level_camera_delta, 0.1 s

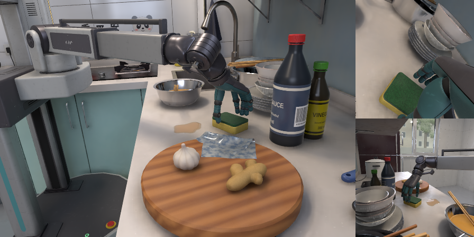R 141 279 724, 1 100 1, 79 -1 61, 76, tips 15 2 122, 21 93 122, 4 93 123, -12 95 120, -28 94 102. Camera 1141, -2 36 93, 100 6 0

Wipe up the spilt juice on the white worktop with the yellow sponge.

R501515500500500500501t500499500i500499500m500500500r500499500l501498501
